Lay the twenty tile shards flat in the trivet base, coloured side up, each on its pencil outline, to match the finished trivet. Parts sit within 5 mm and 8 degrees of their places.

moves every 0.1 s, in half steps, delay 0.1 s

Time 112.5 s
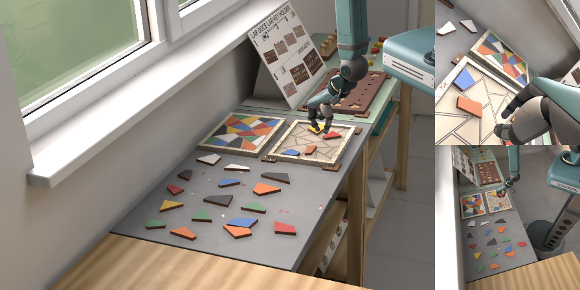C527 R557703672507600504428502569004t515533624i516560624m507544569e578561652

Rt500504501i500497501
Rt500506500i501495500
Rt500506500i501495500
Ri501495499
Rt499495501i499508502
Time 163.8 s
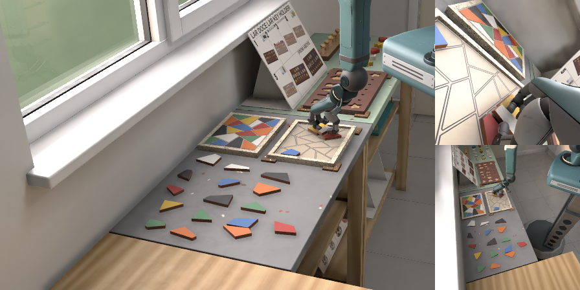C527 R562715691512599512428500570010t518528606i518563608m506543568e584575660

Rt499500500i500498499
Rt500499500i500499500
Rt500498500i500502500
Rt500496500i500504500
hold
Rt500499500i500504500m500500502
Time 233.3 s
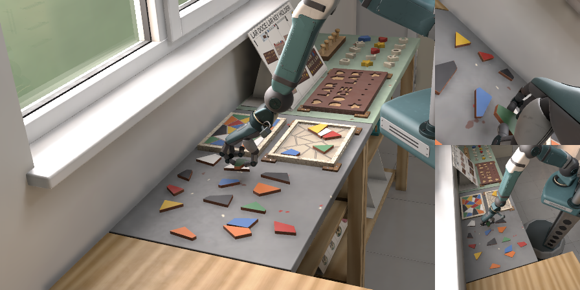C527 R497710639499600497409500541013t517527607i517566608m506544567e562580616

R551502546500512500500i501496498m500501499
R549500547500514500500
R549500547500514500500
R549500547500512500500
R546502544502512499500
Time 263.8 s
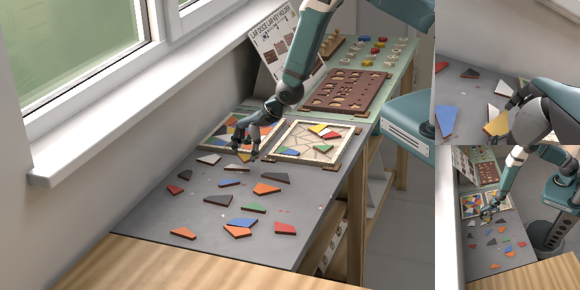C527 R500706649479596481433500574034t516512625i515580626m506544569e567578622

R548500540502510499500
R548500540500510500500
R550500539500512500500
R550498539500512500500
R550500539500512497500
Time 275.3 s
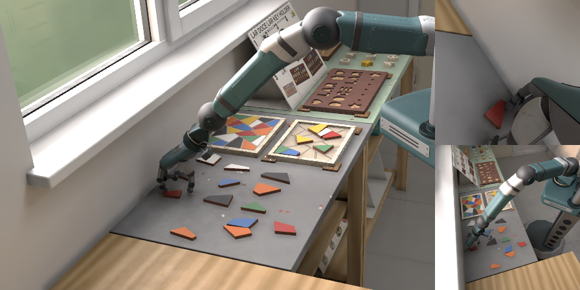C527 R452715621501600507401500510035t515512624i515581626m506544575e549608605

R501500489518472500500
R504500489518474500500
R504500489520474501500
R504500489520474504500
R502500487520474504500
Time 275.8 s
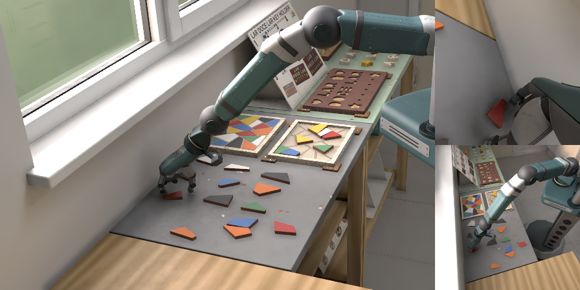C527 R452715618496597525401500485035t515512624i515581626m506544575e549606603

R503500485520476504500
R501500483520476504500
R501500480521476506500
R501502480519476507500
R501502480521476509500
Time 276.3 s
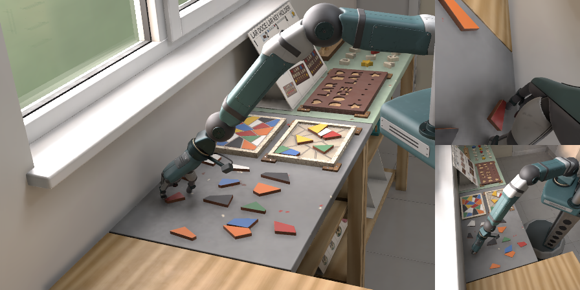C527 R452715614484590540407500462035t515512624i515581626m506544575e549604600

R500502482519478510500
R498500483515484508500
R498500486508490503500
R497500487
R495500491
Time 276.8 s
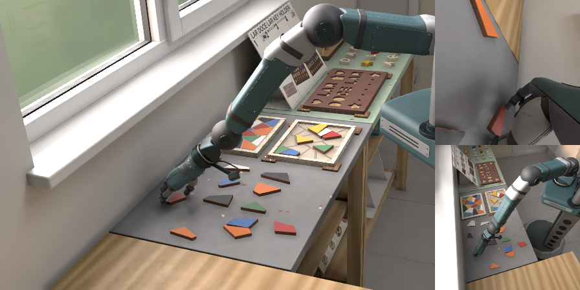C527 R451715610472583548414501448035t515512624i515581626m506544575e549604598

R496500495
R500500497500500500500
hold
hold
R500494500
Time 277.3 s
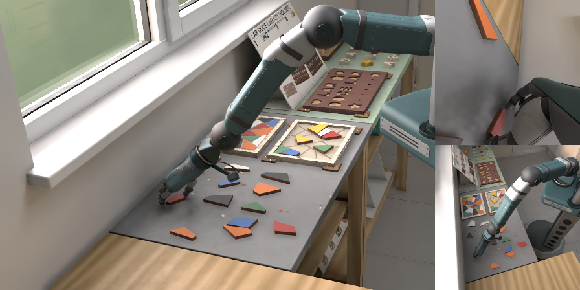C527 R451715609471583548415500448035t515512624i515581626m506544575e548604597

R500488500
R500482500
R500482500
R500490500
hold
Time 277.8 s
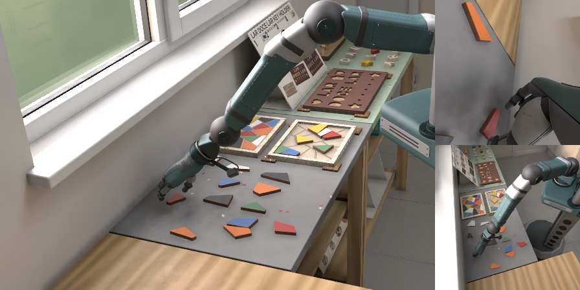C527 R451711609471583548415500448035t515512624i515581626m506544575e549602597

hold
Rt500499500i500502500
Rt500494501i500508501
Rt500485501i500516500
Rt500480499i500520498
Rt500482497i500516497
hold
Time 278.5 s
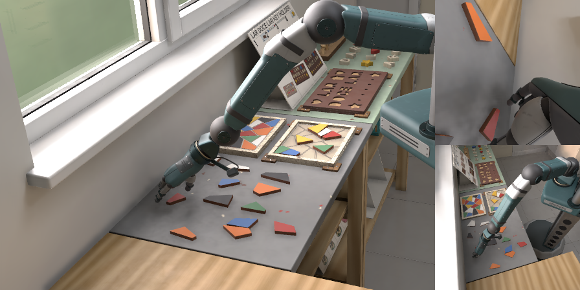C527 R451712609471583548414500448056t515499626i515596626m506544575e549601597

hold
hold
Rt500499500
hold
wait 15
R500498500495506497500t500504501i500496501
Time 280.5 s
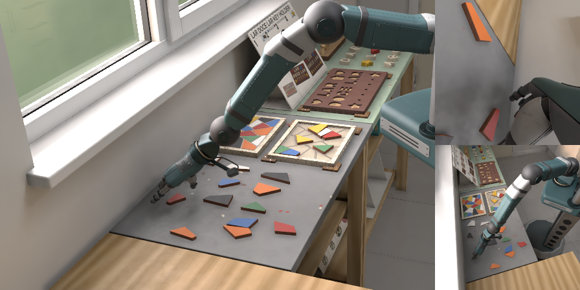C527 R451712609471583548414500448071t515488623i515605624m506544575e549601597

R498498501489510494500t500516501i500483498
R497496503483516493500t500517498i500483497
R497498503479522491500t500515495i500485492
R497500503478524490500t500511488i501487484
R497500503478524490500t501511485i501488487
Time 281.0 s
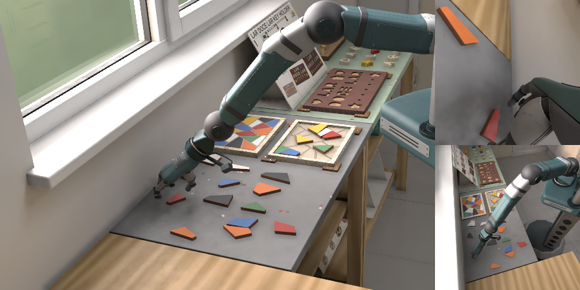C527 R451711609483591539408500461043t515506621i515585619m506544575e549602598

R497500503478526493500t501512487i501490491
R497500503478526493500t501510493i500498498
R498500504479526494500t500503498i501496500
R498500504479528497500i500499500
R498500504477528498500t500504499i501494498m500500498
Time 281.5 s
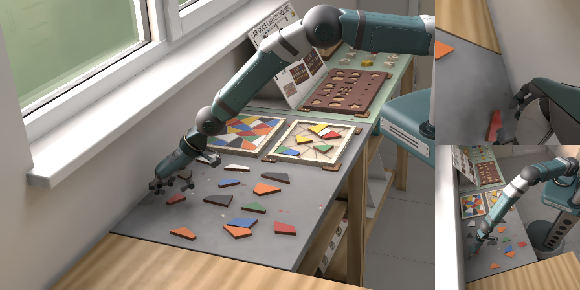C527 R450712609497598521401500484024t516520607i517573608m506544575e549605599

R500502503480528499500t500503500i500499500m500500499
R500502503479528500500t500505498i501494498m500500499
R500502503480528501500t501501500i500501501m500500501
R501502504480528501500
R501504504481528503500t500499501
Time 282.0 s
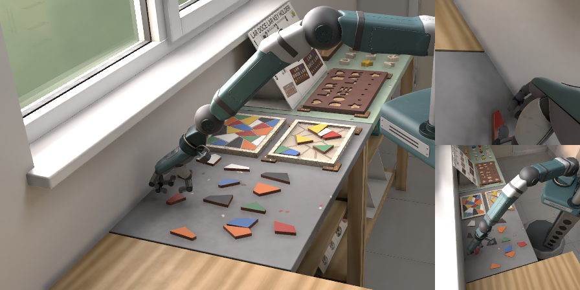C527 R450713610500600502401500511018t517524606i517569607m506544574e548606600

R501504504480528504500
R501504504481528506500
R501502504480528507500
R503504503480528507500
R503504503481526509500
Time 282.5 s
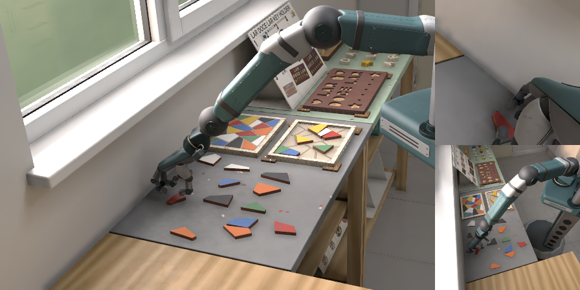C527 R450714610493598483407500537019t517523607i517571608m506544574e549606602

R503506503481526511500
R503506503481526511500
R504506502481524511500
R503506503481524514500
R503506503482522516500
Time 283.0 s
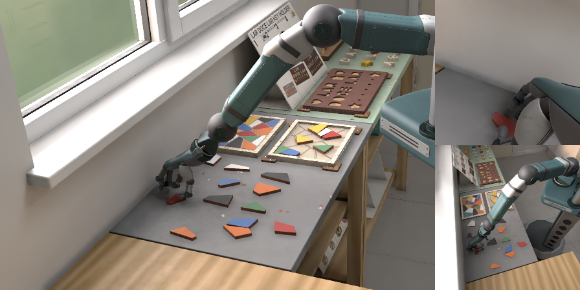C527 R450715610477592469419500559019t517523607i517571608m506544574e549605602

R504506502485518513500
R503506500488514510500
hold
R500500500498502501500
hold
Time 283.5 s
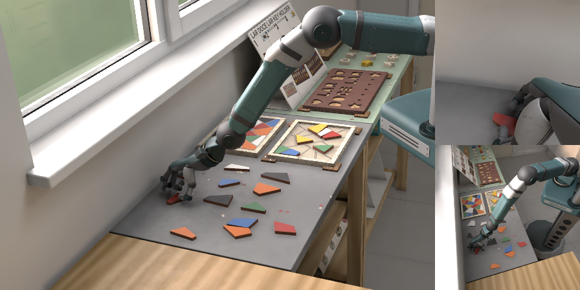C527 R450716610465586463427500569019t517523607i517571608m506544574e549606603

hold
R501500502
R501504502
R500508503
R500510503
R501510502
R503508500
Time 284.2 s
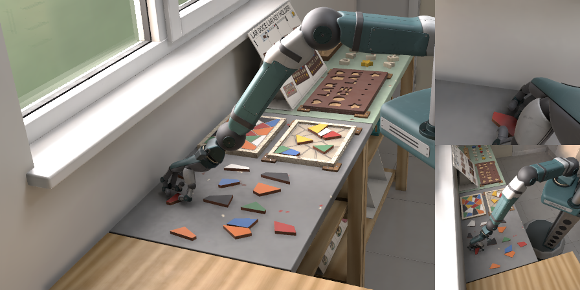C527 R450717610465586463427500569019t517523607i517571608m506544574e549607603

R503506500
R501504502
R500504500
R500504500
hold
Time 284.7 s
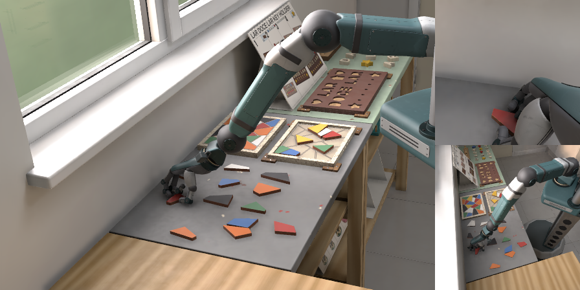C527 R450719610465586463427500569019t517523607i517571608m506544574e548609603

R500500500
hold
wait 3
Rm499500500
Rt501505500i500495500
hold
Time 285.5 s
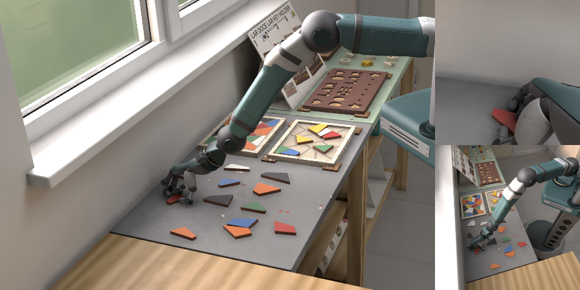C527 R450719611465586463427500569019t517523607i517571608m506544574e548609603

hold
Rt500500499i501495500m501500500
Rt500497500i501495500
Rt499498500i500499500
Rt500501499i500500499m500500499
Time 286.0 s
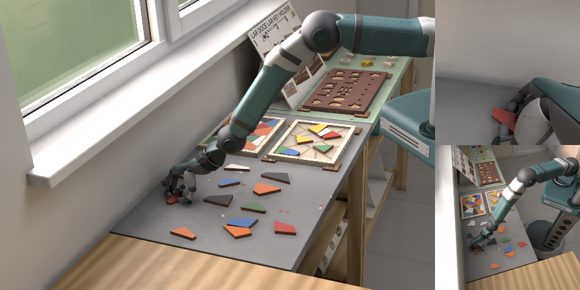C527 R450719610465586463427500569014t517525606i518564608m506543574e548609603

Ri500500499m500500497
Rt500503499i500497499
Rm500500497
Rt500502500m500500497
Rt500502500m500500497
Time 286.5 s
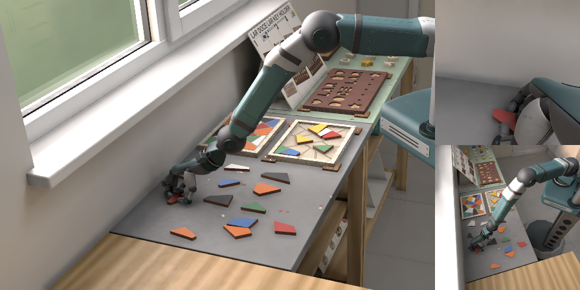C527 R450719610465586463427500569012t517527606i518564608m506544571e548609603

Rm500500497
hold
hold
hold
R502500499505496496500
R502500499508490493500
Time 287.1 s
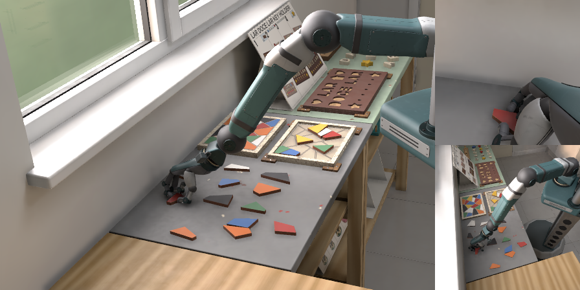C527 R450719610465586463427500568011t517528606i518564608m507544567e548609603

R502500499511486491500
R502500499514484488500
R502500499516480488500
R502500499518478487500
R502500499516478488500
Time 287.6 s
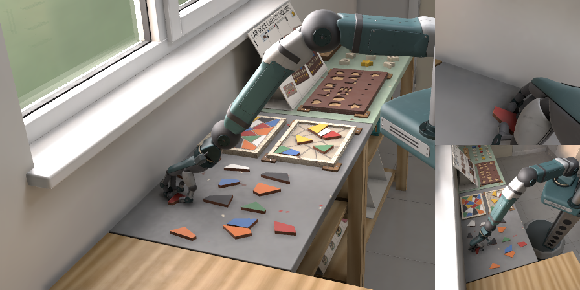C527 R451720610479593471418500557011t518528606i518564608m506544567e548608603

R502500499518478490500
R500500497518476490500
R500500497516476491500
R499500498516478494500
R500500500515480495500
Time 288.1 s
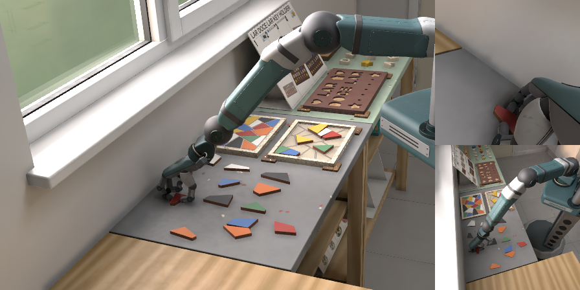C527 R452720611493598483407500538011t518528607i518564608m507544567e548609602

R500500500512484495500
R500500500509488498500
R500500500504494499500
R500500500502498499500
hold
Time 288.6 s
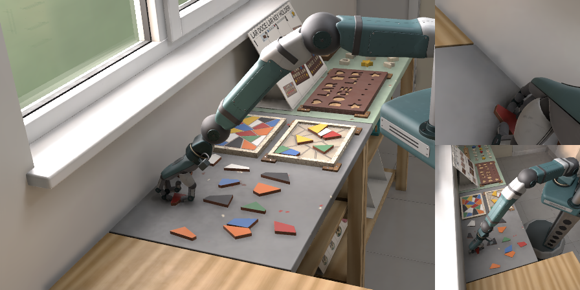C527 R452720611497600491404500527011t518528607i518564608m506544567e548610602

hold
R500500500503496500500
R502500499504492499500
R502500499506492498500
R500500500506492498500
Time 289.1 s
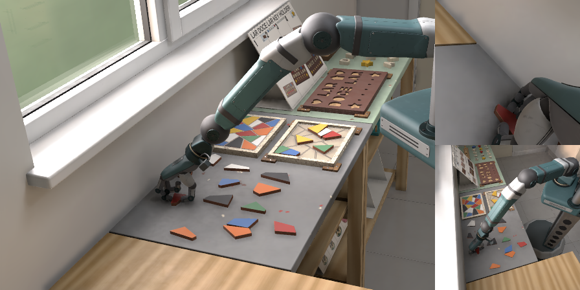C527 R452720611499600494403500523011t518528607i518564608m507544567e548610602

hold
R500498500501498502500
R501494502
R501492502
R501488502
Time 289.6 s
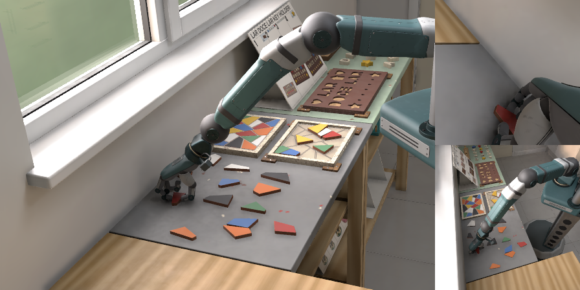C527 R452719611499600496402500520011t517528607i518564608m507544567e548609602

R501484502
R504480505
R509478508500502500500
R516480515
R524484522500504500500
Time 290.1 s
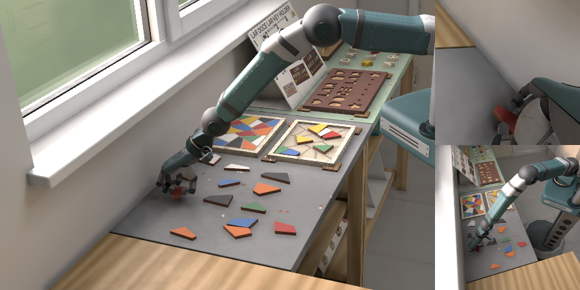C527 R454714612499600496402499521011t517528606i518564608m507544567e549605602

R532488528499506498500
R536490532499506498500
R540492537500506500500
R544494539500508500500
R547496542500508500500
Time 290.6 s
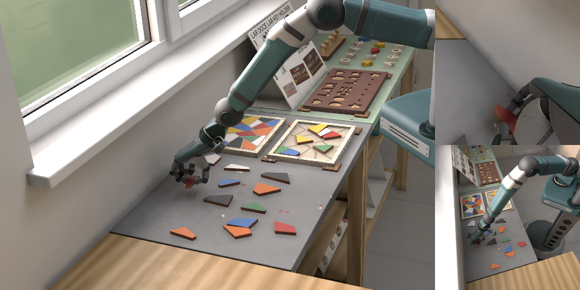C527 R463712621498600496404499526011t517528606i518564608m506544567e552596606

R549496545502508499500
R551498546500510497500
R551498546499510498500
R551498546500510500500
R549498545500510500500
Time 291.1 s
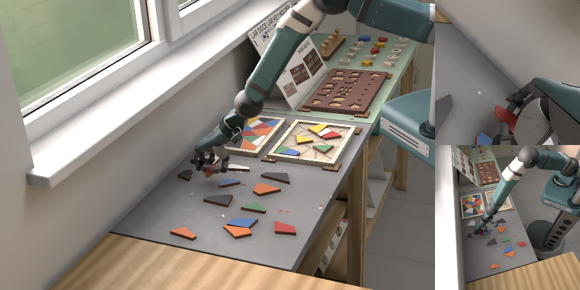C527 R476711632498600496406500535011t517528606i518564608m507544567e556589612

R551498546500510500500
R551500546500510500500
R551500546499510498500
R551498546499512498500
R551498546500512500500
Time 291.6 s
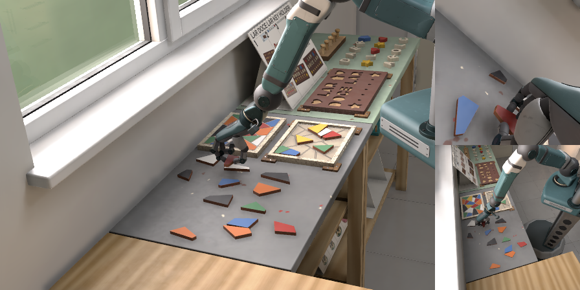C527 R490711644498600496410500544011t517528606i518564608m506544567e561584618

R551498546500512500500
R552500548502512499500
R552502548502512499500
R551502546500512500500
R549500545500512500500
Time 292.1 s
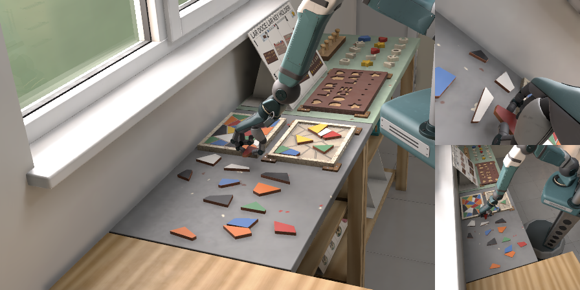C527 R504711656497600497416500554011t517528606i518564608m507544567e566581625

R551500546499512498500
R552500548499512498500
R551498546500514500500
R551498546500514500500
R552500548502514499500
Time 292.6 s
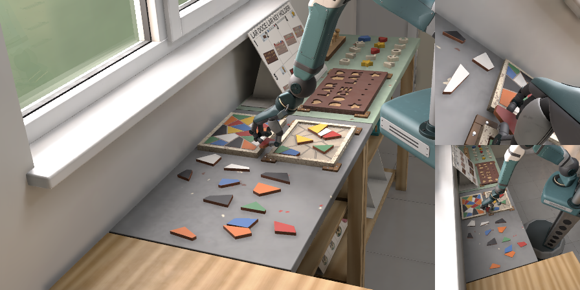C527 R517711668497600496424500564011t517528606i518564608m507544567e572578632

R553500546502514499500
R553500546500514500500
R552500545500514500500
R551502543502512499500
R547502542502512499500
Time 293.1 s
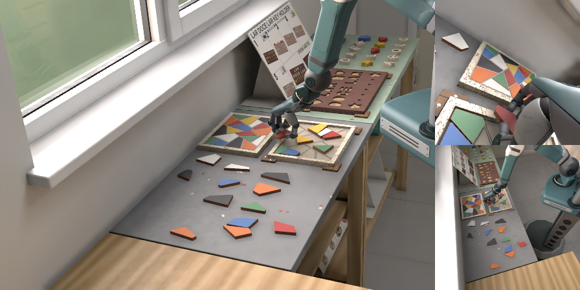C527 R531711680497600497432500574011t517528606i518564608m506544567e579577639

R543502540500512500500
R540502537500512500500
R536502532500510500500
R532504528500508500500
R527504525502506499500
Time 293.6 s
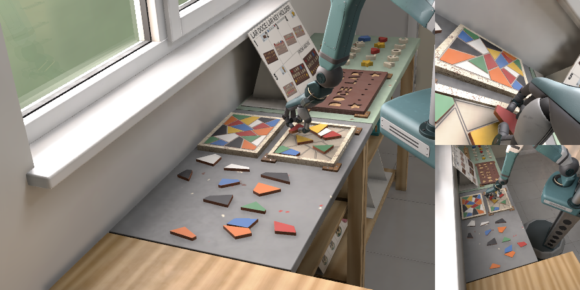C527 R541711689496600497440500580011t517528606i518564608m507544567e584577644

R523506520502506499500
R516508515
R511510509
R505506503500502500500
hold
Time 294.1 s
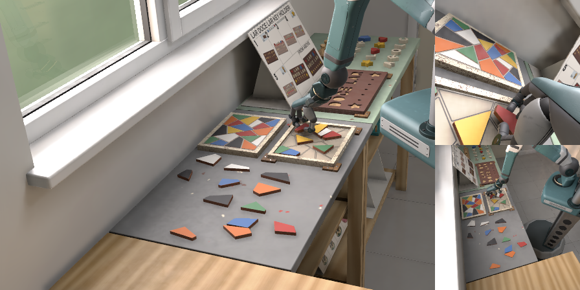C527 R546714694497600498443500582011t517528606i518564608m506544567e587579648

hold
R500500500
hold
R500504500502498499500
R501508502503498500500
R501510502503498500500
R500510500
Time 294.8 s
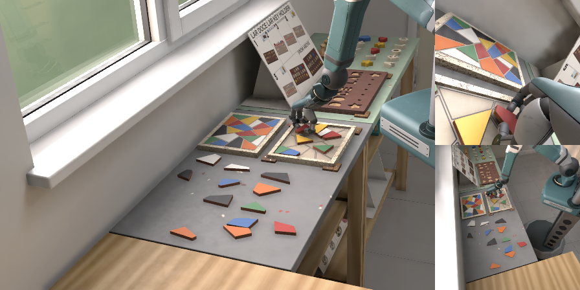C527 R546715694497600499443499582011t517528606i518564608m507544567e586580648

R500508500
R500506500
R500506500
R500504500
R500502500
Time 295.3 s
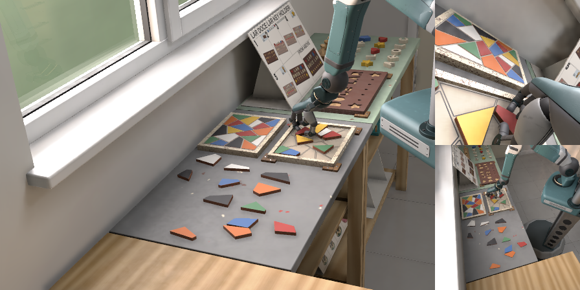C527 R546717694497600499443499582011t517528606i518564608m507544567e586582649

R500502500
R500504500
hold
R500500500
Rt499501499i501497499
hold
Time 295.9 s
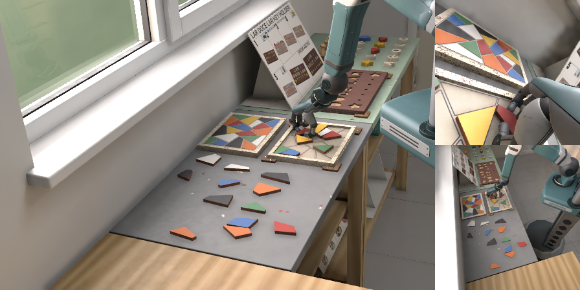C527 R546717694497600499443499582011t517528606i518564608m506544567e585583649

hold
hold
hold
R501500502500504503500
R501498502498508504500
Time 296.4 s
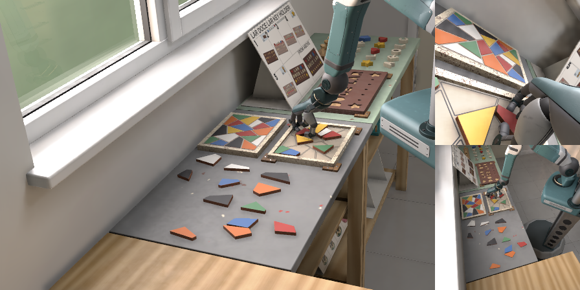C527 R546717694497600499443499582011t517528606i518564608m507544567e585583649

R501498502497508505500
R500498500497508505500m500500501
R500500500497508505500
R500500500497508505500
hold
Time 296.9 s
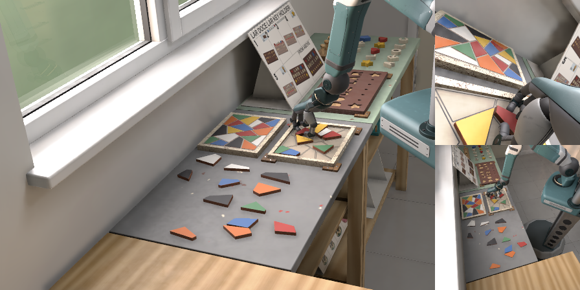C527 R545717694492600497449498586010t517528606i518564608m506544568e586583649

hold
Ri500498500
Rt500500499i500499500
Rt500499500i500501500
Rt500496500i500503499
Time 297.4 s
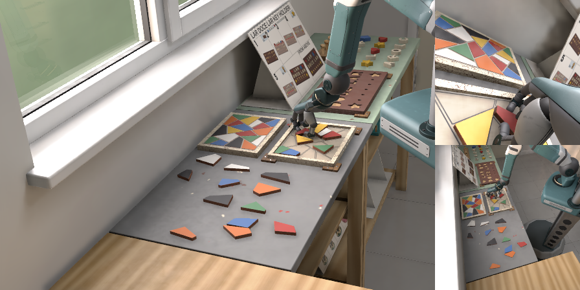C527 R545717694490599497451498587010t517528606i518564608m506544568e586583649

hold
Ri500503500
Rt500500501i499503500m500500503
Rt500501500m500500504
Ri499501500m500500505
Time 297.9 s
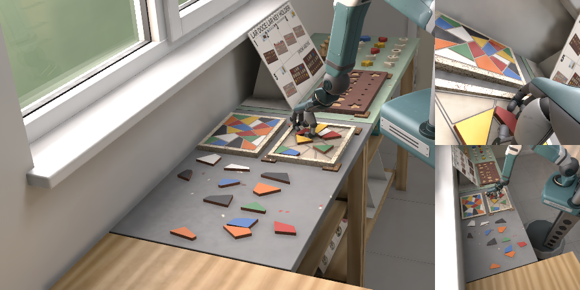C527 R545717694490599497451498587016t517525606i518568608m506543570e586583649

R500494500
R501488502
R500480500m500500501
R500474500
R500472500
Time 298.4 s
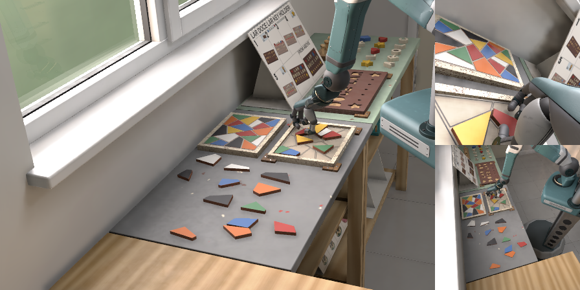C527 R545714694490599497451498587016t517525606i517569608m506543574e586581649

R500474500
R500480500
R500488500
hold
hold
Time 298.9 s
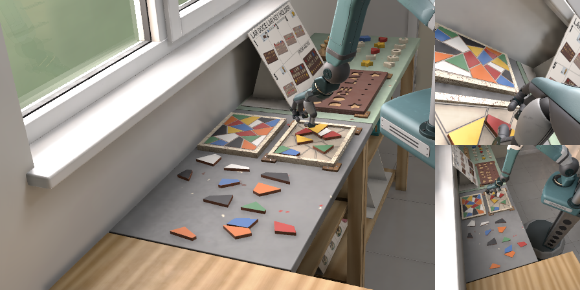C527 R545709694490599497451498587016t517525606i517569608m506543574e588576646

hold
R494498490500498500500t500497500i500503500
R485496476500494500500
R473496463502486499500
R464498452505480496500
R460498442507476496500
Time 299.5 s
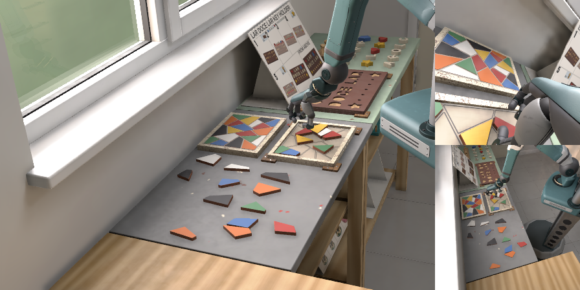C527 R542708689491600497446498584020t517523606i517571608m506543574e586575644

R456500435509472495500
R451498431509468495500
R451498431509468495500
R451498431510468496500
R451500431510468496500
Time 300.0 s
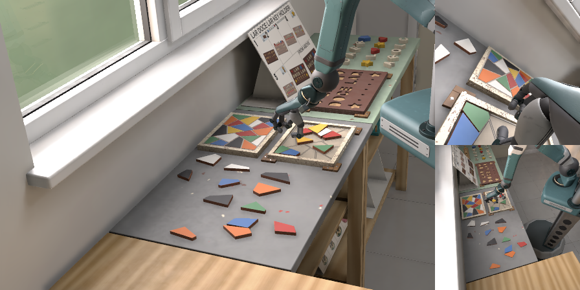C527 R531708673496600503425495566020t517522606i517572608m506543574e579574636

R450502430510468496500
R450502430510468496500
R450500430510470496500
R453500430510470496500
R453500427511468498500
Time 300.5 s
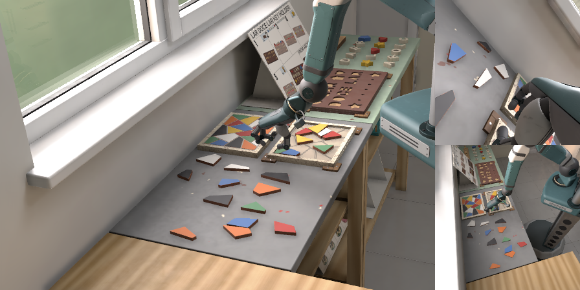C527 R518708655497599513409492540020t517522606i517572608m506543574e571574626

R451500426511468498500
R450500427510470499500
R450500427510470499500
R451502426513468499500
R451502426513468499500
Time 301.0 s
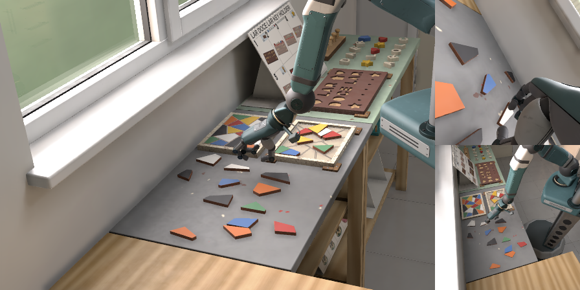C527 R505708637494597522401492511020t517522606i517572608m506543574e565576615

R450502424511470501500
R450500421511470501500
R450500421513470502500
R450500421513470502500
R449502423514470501500
